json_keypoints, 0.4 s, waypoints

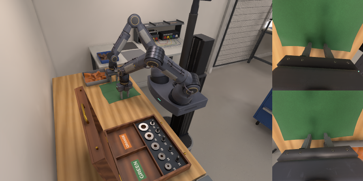R 421 -297 17, 1 0 -100, 100 6 1, 43. L 408 -69 16, 0 0 -100, -100 -6 0, 42. Base. Camera 723 814 772, -34 -73 -60, -91 41 2
{"right": {"points": [420.2, -296.8, 137.4, 389.5, -298.7, 17.2, 452.3, -295.2, 17.6]}, "left": {"points": [407.3, -70.1, 136.3, 376.8, -71.3, 16.2, 438.4, -67.7, 16.4]}, "base": [0.0, 0.0, 0.000]}

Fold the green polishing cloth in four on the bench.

{"right": {"points": [420.4, -296.7, 134.0, 389.7, -298.6, 13.8, 452.6, -295.0, 14.2]}, "left": {"points": [407.6, -70.1, 132.7, 377.3, -71.4, 12.6, 438.7, -67.8, 12.8]}, "base": [-0.1, 0.0, -0.001]}
